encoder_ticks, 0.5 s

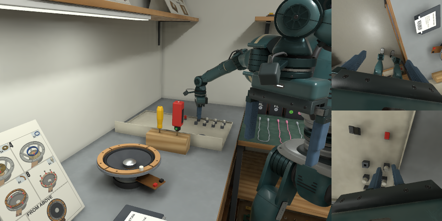R joints 95 130 -130 54 110 -59 -47, -117 -736 37, 0 0 -100, -56 -83 0, 28. L joints 102 32 -83 96 -79 101 -115, 457 120 335, 0 0 -100, 0 -100 0, 110. Torso joints 468. Base. Camera 852 353 524, -53 -79 -30, -83 55 2
3133,3533,565,2660,3303,1374,1510,28,3203,2417,1098,3141,1151,3202,743,110,468,0,0,2048

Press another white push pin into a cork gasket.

3135,3532,563,2659,3302,1374,1510,2,3203,2417,1098,3141,1151,3202,743,110,468,0,0,2048
